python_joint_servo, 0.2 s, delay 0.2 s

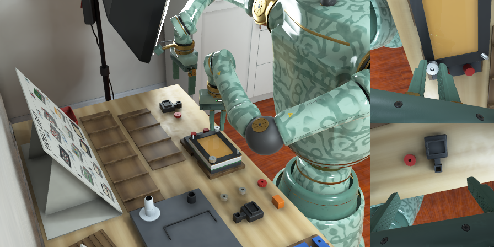R joints 31 90 -31 137 110 -98 -104, 342 -365 103, 1 -1 -100, 3 -100 1, 108. L joints 75 -12 -85 94 109 -127 -147, 335 -135 67, 0 0 -100, 92 -40 0, 18. Torso joints 237. Base. Camera 869 811 825, -34 -75 -57, -91 42 -1
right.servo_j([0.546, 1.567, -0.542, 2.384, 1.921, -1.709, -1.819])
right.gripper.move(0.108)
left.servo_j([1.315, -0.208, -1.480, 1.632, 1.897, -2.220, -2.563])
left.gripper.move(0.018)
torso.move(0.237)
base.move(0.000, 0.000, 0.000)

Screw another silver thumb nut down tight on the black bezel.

left.servo_j([1.317, -0.208, -1.480, 1.632, 1.899, -2.220, -2.562])
left.gripper.move(0.028)
